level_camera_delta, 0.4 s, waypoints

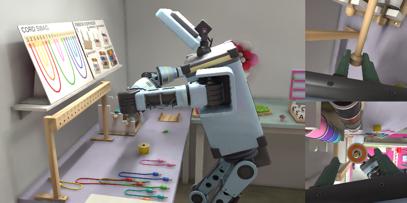R -98 504 1758, -25 39 -89, 96 25 -15, 74. L -146 521 1510, -66 74 12, 74 67 -9, 24. Base. Camera 685, -1 29 96, 100 2 0

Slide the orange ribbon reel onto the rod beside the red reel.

R500500500500500500500 L500500500500500500476 B500486500
